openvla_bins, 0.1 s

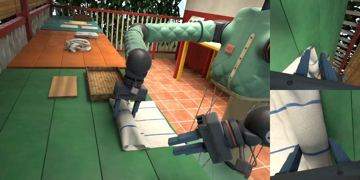R -40 90 689, -25 89 39, -93 -11 -35, 59. L 103 144 468, -87 32 37, -44 -85 -29, 22. Camera 1226, 11 -89 -44

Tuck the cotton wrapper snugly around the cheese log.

125 128 127 131 134 116 131 128 128 128 128 128 128 51
